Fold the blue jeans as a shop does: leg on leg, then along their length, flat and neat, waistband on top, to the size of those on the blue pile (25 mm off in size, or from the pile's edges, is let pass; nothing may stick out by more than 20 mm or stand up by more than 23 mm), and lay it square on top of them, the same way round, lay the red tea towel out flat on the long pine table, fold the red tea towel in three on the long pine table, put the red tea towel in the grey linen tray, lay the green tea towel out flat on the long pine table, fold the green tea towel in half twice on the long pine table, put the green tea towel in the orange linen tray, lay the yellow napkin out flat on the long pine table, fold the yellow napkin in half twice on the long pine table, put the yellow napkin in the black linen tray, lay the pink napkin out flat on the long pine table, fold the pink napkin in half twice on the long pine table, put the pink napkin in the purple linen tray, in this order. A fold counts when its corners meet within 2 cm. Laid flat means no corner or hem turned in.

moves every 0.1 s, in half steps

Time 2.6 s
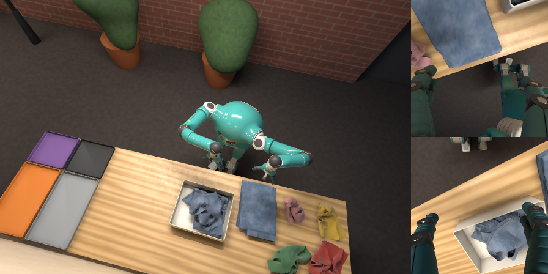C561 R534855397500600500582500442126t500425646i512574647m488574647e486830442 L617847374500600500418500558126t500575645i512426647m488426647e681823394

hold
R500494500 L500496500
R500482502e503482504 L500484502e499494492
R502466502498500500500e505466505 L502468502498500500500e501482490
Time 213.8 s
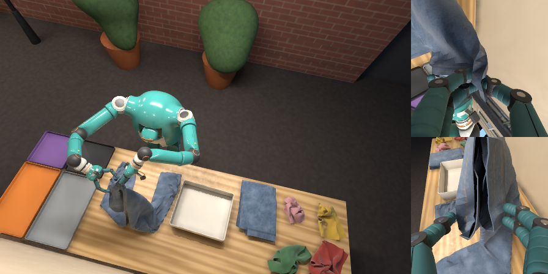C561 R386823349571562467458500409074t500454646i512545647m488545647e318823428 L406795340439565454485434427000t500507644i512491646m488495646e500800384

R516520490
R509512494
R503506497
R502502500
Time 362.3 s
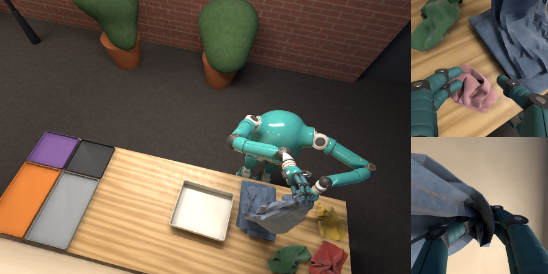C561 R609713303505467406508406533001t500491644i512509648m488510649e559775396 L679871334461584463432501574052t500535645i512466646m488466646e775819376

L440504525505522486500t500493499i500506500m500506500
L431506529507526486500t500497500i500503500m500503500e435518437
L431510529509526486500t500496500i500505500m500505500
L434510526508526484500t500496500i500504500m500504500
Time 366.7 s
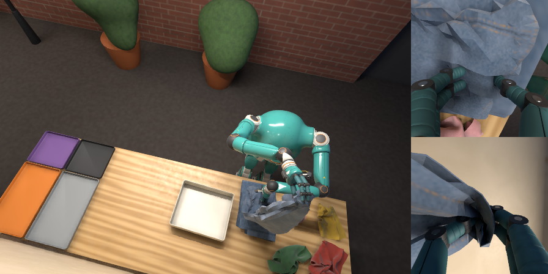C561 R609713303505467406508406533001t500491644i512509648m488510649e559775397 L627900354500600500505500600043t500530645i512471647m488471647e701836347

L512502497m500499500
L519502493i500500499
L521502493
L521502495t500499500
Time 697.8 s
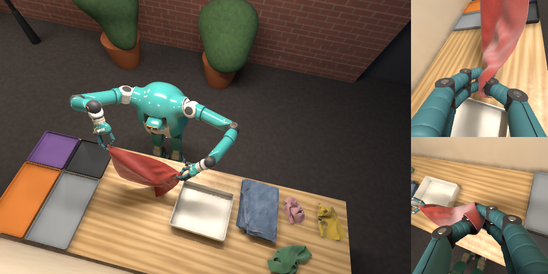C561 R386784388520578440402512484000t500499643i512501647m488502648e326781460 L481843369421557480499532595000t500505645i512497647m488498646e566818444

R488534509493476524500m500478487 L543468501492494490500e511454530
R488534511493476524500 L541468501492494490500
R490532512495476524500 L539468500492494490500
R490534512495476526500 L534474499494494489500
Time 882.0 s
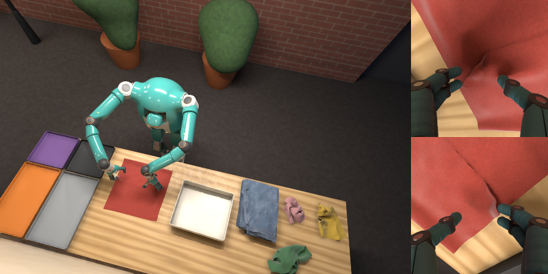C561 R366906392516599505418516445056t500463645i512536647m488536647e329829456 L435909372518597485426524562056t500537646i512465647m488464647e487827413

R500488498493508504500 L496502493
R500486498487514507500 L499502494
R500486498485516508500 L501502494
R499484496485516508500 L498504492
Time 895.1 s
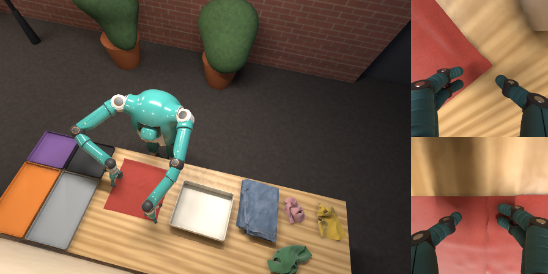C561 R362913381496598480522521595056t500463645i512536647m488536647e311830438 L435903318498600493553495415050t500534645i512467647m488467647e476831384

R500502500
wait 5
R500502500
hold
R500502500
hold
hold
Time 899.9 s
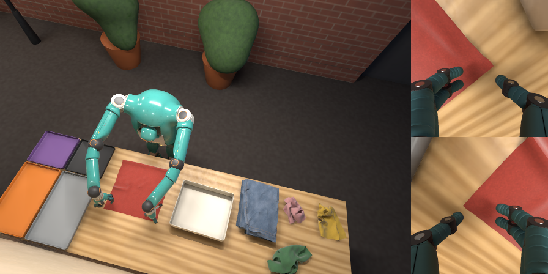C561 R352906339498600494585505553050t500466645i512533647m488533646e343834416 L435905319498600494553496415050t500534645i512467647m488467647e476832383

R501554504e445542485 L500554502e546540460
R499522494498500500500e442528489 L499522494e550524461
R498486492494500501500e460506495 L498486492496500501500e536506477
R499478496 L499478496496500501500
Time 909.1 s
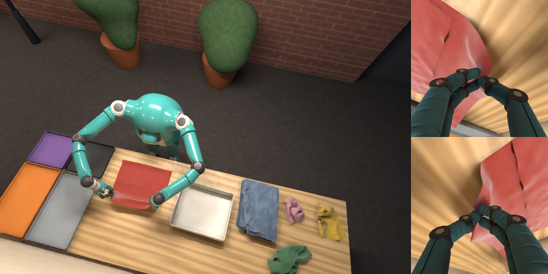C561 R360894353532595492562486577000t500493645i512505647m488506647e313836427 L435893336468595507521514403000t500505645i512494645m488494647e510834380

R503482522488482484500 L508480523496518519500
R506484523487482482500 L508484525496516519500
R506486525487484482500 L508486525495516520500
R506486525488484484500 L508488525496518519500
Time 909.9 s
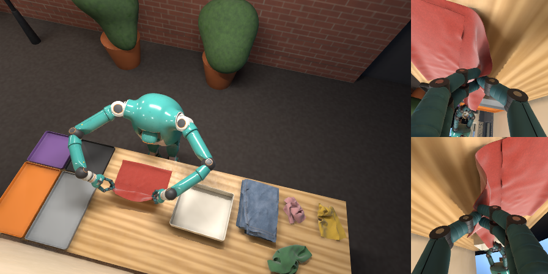C561 R362887363555582486537490592000t500494645i512505647m488506647e303840440 L438887346444582512492509401000t500505645i512494645m488494647e527837388

R503494514493490489500 L504494516498510511500
R500496508494494493500 L504496509499506506500
hold
hold
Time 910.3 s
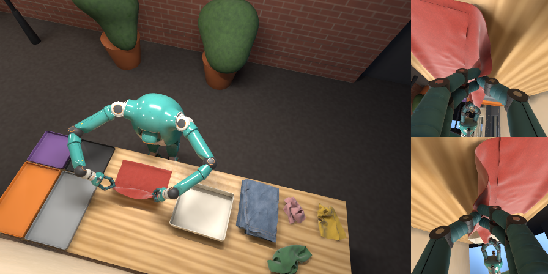C561 R363886365560579486532493594000t500494645i512505647m488506647e301841443 L438886349441579514487508401000t500505645i512494645m488494647e529838390

hold
hold
hold
R502498500
hold
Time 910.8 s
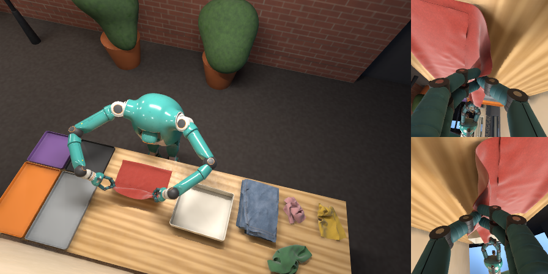C561 R363886365560579486532493594000t500494645i512505647m488506647e301841443 L438886349441579514487508401000t500505645i512494645m488494647e529838390

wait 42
Lt500476485
hold
hold
hold
hold
hold
hold
hold
hold
hold
hold
hold
hold
hold
hold
hold
hold
hold
hold
hold
hold
hold
hold
hold
hold
hold
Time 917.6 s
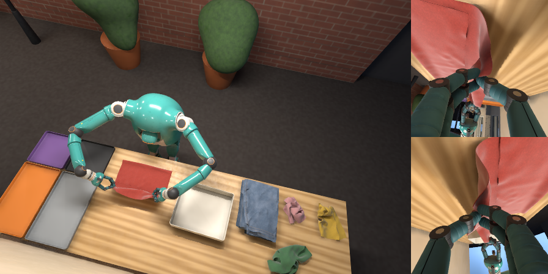C561 R363886365560579486532493594000t500494645i512505647m488506647e301841443 L438886349441579514487508401000t500504645i512494645m488494647e529838390

R500500502498496499500 L500500502497502503500
R501500506495494497500 L501500506495504505500
R500500510493492496500 L504500507494508508500
R501498512489490497500 L504500509492510508500
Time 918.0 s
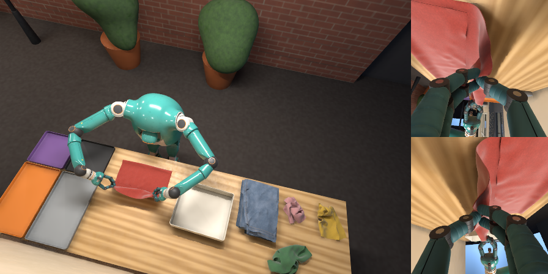C561 R363886366562577485527496596000t500494645i512505647m488506647e301842444 L438886350438577514482503402000t500504645i512494645m488494647e530839391

R503498512489488497500 L505500511492512510500
R502496510488488495500 L505500511492512510500
R500500510488488495500 L505500511492512510500
R498500511486488495500 L503498512492512510500
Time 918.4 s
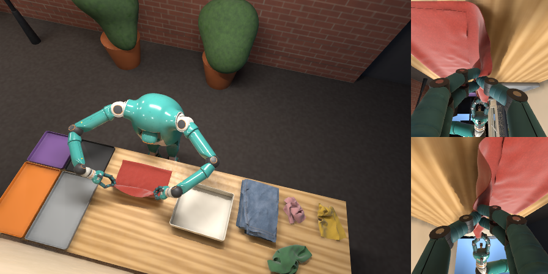C561 R364886368566573484519504598000t500494645i512505647m488506647e299843447 L439885352434573515474496404000t500504645i512494645m488494647e533840393

R498500511486488495500 L503496514492512510500
R500500510488488495500 L505498511492512508500
R502498510493490496500 L504498507494510508500
R502498508495494497500 L502500508495506505500
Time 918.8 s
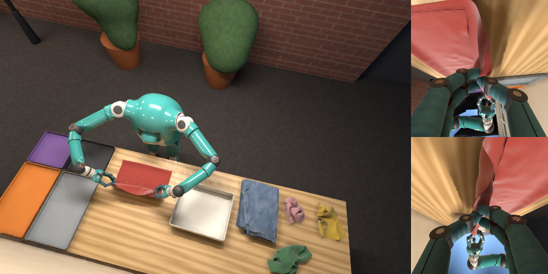C561 R364885370570570484511511599000t500494645i512505647m488506647e298845450 L440885355431570516467489406000t500504645i512494645m488494647e536842395

L501498504497504503500
hold
L500500500
hold
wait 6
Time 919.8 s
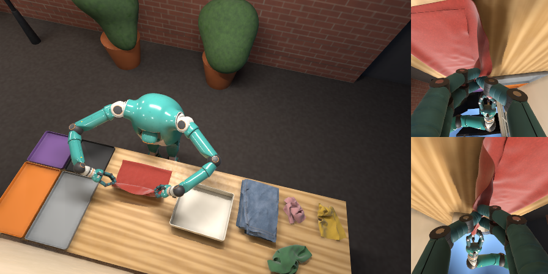C561 R364885371570570484511512599000t500494645i512505647m488506647e298845451 L440885355430570516466487407000t500504645i512494645m488494647e536842396

R499500502498500499500 L502500500
R495500505498498499500 L504500501
R494500508 L507500504499500502500
R494500508498498499500 L510500506499502504500
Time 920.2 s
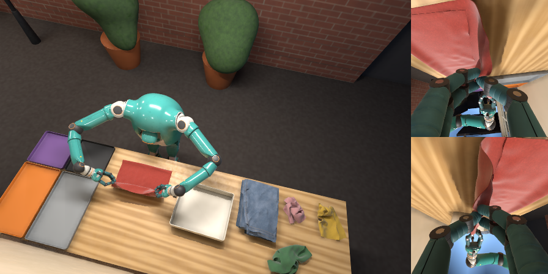C561 R363885372571569484510513599000t500494645i512505647m488506647e297845452 L441885356430569516466486407000t500504645i512494645m488494647e537842396

R494500508 L512500505499502504500
R492502508498498499500 L511500503499502502500
R492502510497498497500 L511500503499502502500
R494500508 L509502502
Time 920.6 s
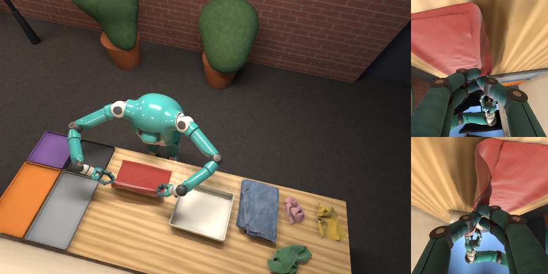C561 R361885374572567483509515598000t500494645i512505647m488506647e296846454 L443885357428568517464485408000t500504645i512494645m488494647e539842398

R495498505 L505502503500502502500
R500500500 L500500500500500500500
hold
hold
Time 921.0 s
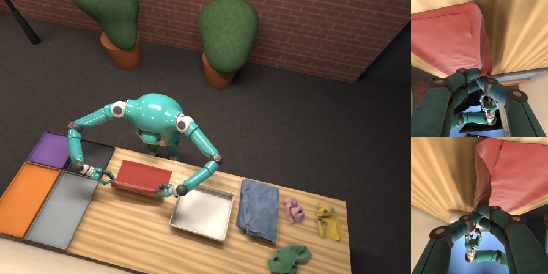C561 R361885374572567483509515598000t500494645i512505647m488506647e296846455 L443885357428568517464485408000t500504645i512494645m488494647e539842398

hold
hold
hold
hold
R500498500498500500500 L500500500498500500500
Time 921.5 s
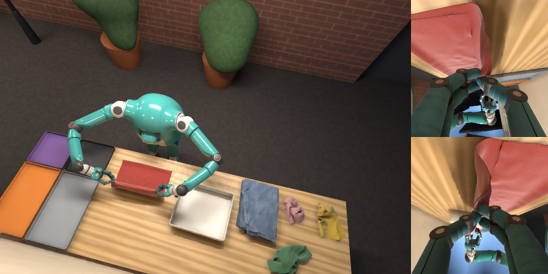C561 R361885374572567483509515598000t500494645i512505647m488506647e296846455 L443885357428568516464485408000t500504645i512494645m488494647e539842398

R500498502494500501500 L502498501494500501500
R499500504489500505500 L503498505488500503500
R499500504483500506500 L502498508484500502500
R502498508479500505500 L502498508478500503500
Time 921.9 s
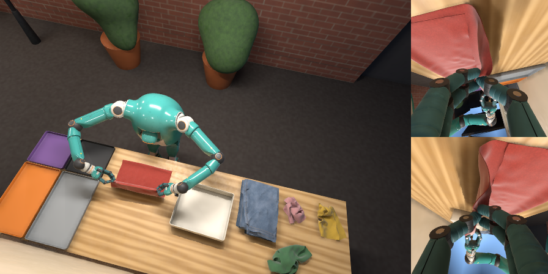C561 R362885374570567476508525596000t500494645i512505647m488506647e295845458 L444884358427568510465475410000t500504645i512494645m488494647e542841401

R502496510477500506500 L502496508477500506500
R502496508477500506500 L502498508477500506500
R501498506477500508500 L501498506474500504500
R501500506477500508500 L502498508474500504500
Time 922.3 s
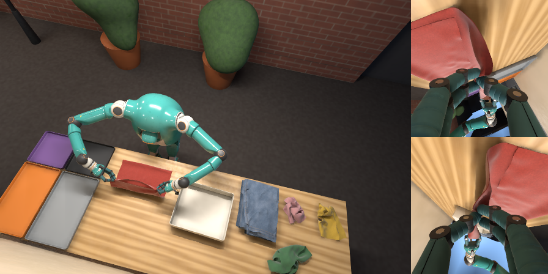C561 R362885376566566465506542591000t500494645i512505647m488506647e292844464 L444884359425566497466458416000t500504645i512494645m488494647e546840405

R499498506475500506500 L502498510475500506500
R502498508475500506500 L502498510477500506500
R502496508475502508500 L502498508476500504500
R502498508475502508500 L502500508474500504500
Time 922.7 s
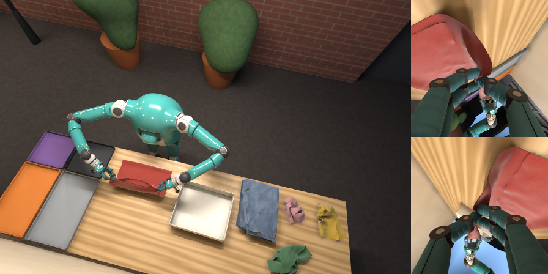C561 R362884377563562452504559581000t500494645i512505647m488506647e291843470 L444883360422561485468442426000t500504645i512494645m488494647e550838410

R500498508477500506500 L502500510475500506500
R500498508481500505500 L502498510479500505500
R499496506483500504500 L502498508483500504500
R501498504486500503500 L499500504488500503500
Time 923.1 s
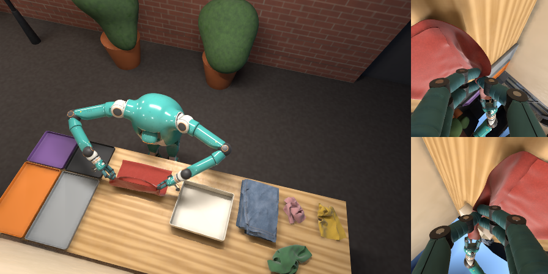C561 R362883378561556444502570572000t500494645i512505647m488506647e290841475 L444883362420556477470430435000t500504645i512494645m488494647e553836414

R502498501490500502500 L500500502492500502500
L500500502
L500500502498500500500
hold
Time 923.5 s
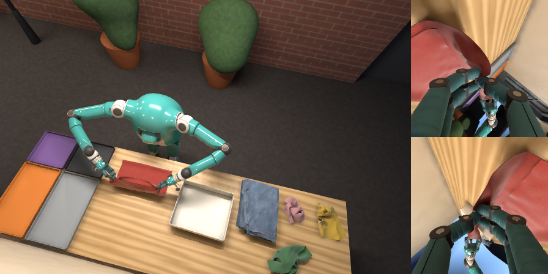C561 R363883378560555442501572569000t500494645i512505647m488506647e289841476 L444883362420554475471428437000t500504645i512494645m488493647e554836414

L500500500
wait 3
R501504504503500505500 L500502502501500494500
R502506508507500513500 L499504506501500485500
R505506511511500520500 L500508510501498477500
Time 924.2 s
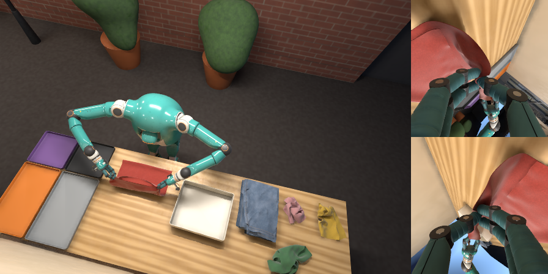C561 R363884379558559443498570571000t500494645i512505647m488506647e289840475 L444884363423559475467430437000t500504645i512494645m488493647e553835413

R506510515517502527500 L501510514503498468500
R505510513519502528500 L504510516504498466500
R505510511517502529500 L503510514502498467500
R502508510514502523500 L502510510502498473500
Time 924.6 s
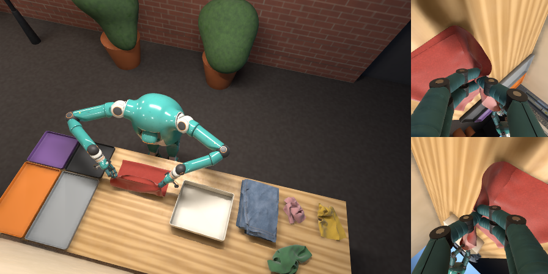C561 R364886382543576451486559579000t500494645i512505647m488505647e291838468 L445886366439575475453441435000t500504645i512494645m488493647e549834408

R501506506510502516500 L502506508502500481500
R501504504504500509500 L501502504500500490500
hold
R498498500 L502500500
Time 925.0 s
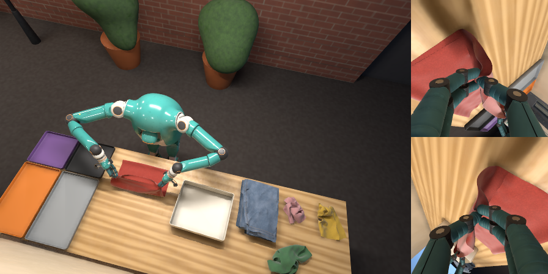C561 R364887383537581454482555582000t500494645i512505647m488505647e291838465 L445887367446580475448445435000t500504645i512494645m488493647e547835405

hold
hold
hold
B499500500
B490500501
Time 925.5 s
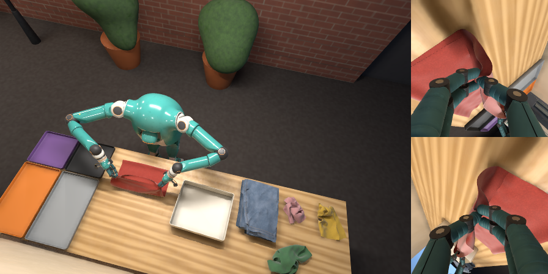C561 R364887383537581454482555582000t500494645i512505647m488505647e291838465 L445887367446581475448445435000t500504645i512494645m488493647e547835406

B476500502
R499496506500500500500 L504498507500500500500 B462499502
R500494510 B457499503
R499498506 B463499503
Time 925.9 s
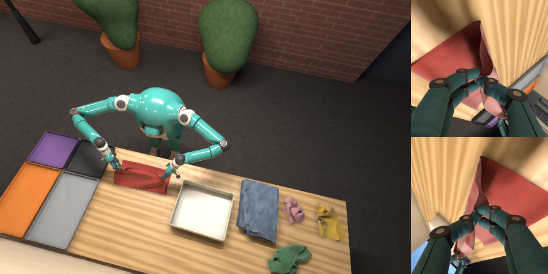C561 R368887399537581455481555582000t500494645i512505647m488505647e295838477 L450887384446581475448445434000t500504645i512494645m488493647e551835420

L501502496 B478500502
hold
R498504490
L501502494
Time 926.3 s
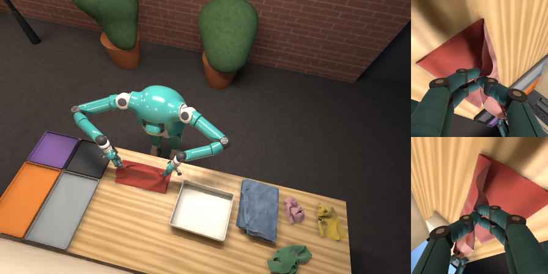C561 R369888401537581455481554582000t500494645i512505647m488505647e296838482 L451888386446581475448445434000t500504645i512494645m488493647e552835426

hold
hold
hold
hold
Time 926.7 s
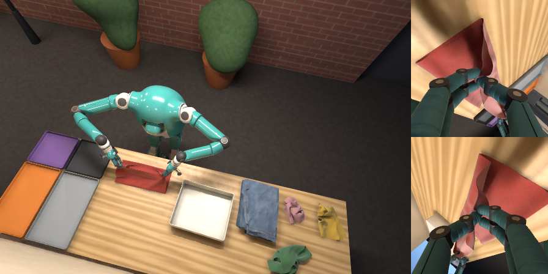C561 R369887401537581455481554582000t500494645i512505647m488505647e296838482 L451887386446581475448445434000t500504645i512494645m488493647e552835426

R500506502500498502500 L499506504499502496500
R502512508503498505500 L500514510501504494500
R501520514507496511500 L501522514502504489500
R502528518507496513500 L500528516501506485500
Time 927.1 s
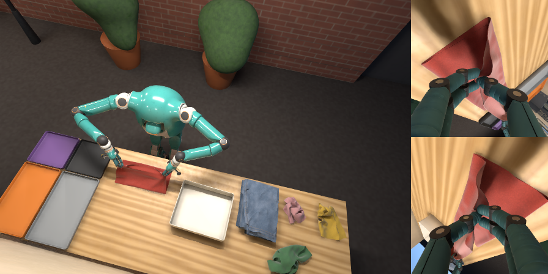C561 R369891404534584458476551583000t500494645i512505647m488505647e296839481 L451891388451584477443449435000t500504645i512494645m488493647e551836424

R505532519507494513500 L500530516500508484500
R505530519508494515500 L500530516502508483500
R502528518509494514500 L502528516502506483500
R504528518509494514500 L501526514500506484500
